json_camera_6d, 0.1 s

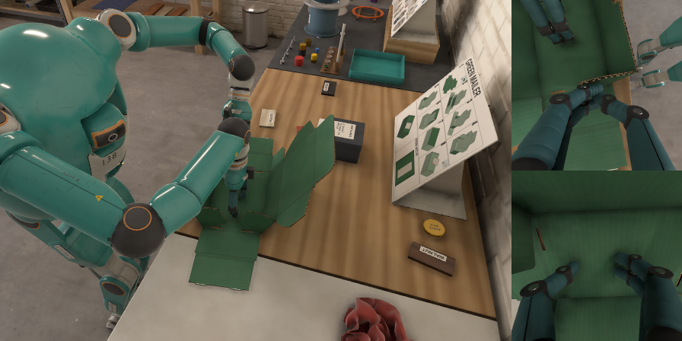R -50 85 950, -1 71 70, 13 -69 71, 49, tips 0 -34 146, 12 33 147, -12 33 147. L -68 -61 1048, -13 95 28, -92 -22 32, 0, tips 0 2 142, 12 1 145, -12 0 144. Base. Camera 742, 1 -72 -70
{"right": {"position": [-0.050, 0.085, 0.950], "rotation": [-0.991, -0.097, 0.087, 0.130, -0.693, 0.709], "gripper": 0.049, "thumb": [0.000, -0.034, 0.146], "index": [0.012, 0.033, 0.147], "middle": [-0.012, 0.033, 0.147]}, "left": {"position": [-0.068, -0.061, 1.048], "rotation": [-0.362, 0.215, -0.907, -0.923, -0.219, 0.316], "gripper": 0.000, "thumb": [0.000, 0.002, 0.142], "index": [0.012, 0.001, 0.145], "middle": [-0.012, 0.000, 0.144]}, "base": [0.000, 0.000, 0.000]}

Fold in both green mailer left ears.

{"right": {"position": [-0.050, 0.093, 0.957], "rotation": [-0.991, -0.099, 0.087, 0.132, -0.688, 0.714], "gripper": 0.055, "thumb": [0.000, -0.033, 0.146], "index": [0.012, 0.038, 0.148], "middle": [-0.012, 0.038, 0.148]}, "left": {"position": [-0.066, -0.055, 1.042], "rotation": [-0.456, 0.174, -0.873, -0.878, -0.248, 0.409], "gripper": 0.000, "thumb": [0.000, -0.019, 0.129], "index": [0.012, 0.017, 0.135], "middle": [-0.012, 0.018, 0.134]}, "base": [0.000, 0.000, 0.000]}
